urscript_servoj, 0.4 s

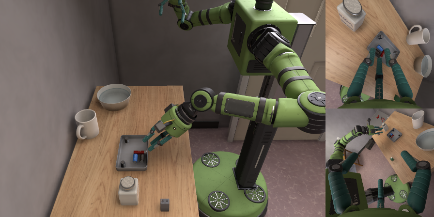R joints 60 33 -15 123 -77 87 4, 393 -48 376, 12 88 -45, 98 -19 -11, 102. L joints 120 98 -127 121 -123 49 109, 484 439 125, 68 5 -73, 71 -29 64, 26. Torso joints 832. Camera 447 985 715, 0 -77 -63, -100 1 0
servoj([1.0458, 0.5837, -0.2601, 2.1457, -1.3493, 1.5261, 0.0693]) # right
rq_move(0) # right
servoj([2.0889, 1.7055, -2.2105, 2.1033, -2.1426, 0.8590, 1.9074]) # left
rq_move(190) # left
set_torso([0.832])

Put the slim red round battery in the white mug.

servoj([1.0591, 0.5799, -0.2609, 2.1417, -1.3462, 1.5301, 0.0776]) # right
servoj([1.9125, 1.4744, -2.2253, 2.0617, -2.2546, 0.7440, 2.4599]) # left
set_torso([0.828])
